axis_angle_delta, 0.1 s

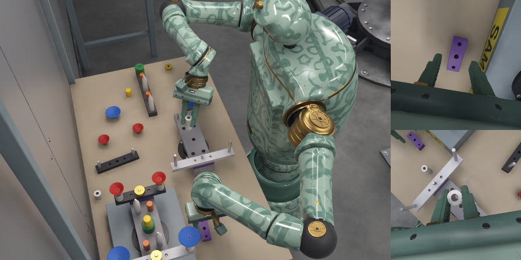R 388 78 201, 24 44 -86, 88 -47 1, 20. L 382 355 57, -1 0 -100, 100 6 -1, 48. Base. Camera 503 857 1223, -10 -59 -80, -99 16 1

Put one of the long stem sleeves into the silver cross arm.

right position: -5.4 2.7 0.0; rotation: 0.01 0.07 1.00 9.0; gripper: 0.0
left position: 0.0 0.0 0.0; rotation: 0.59 -0.24 -0.77 0.2
base: 0.0 0.0 0.0
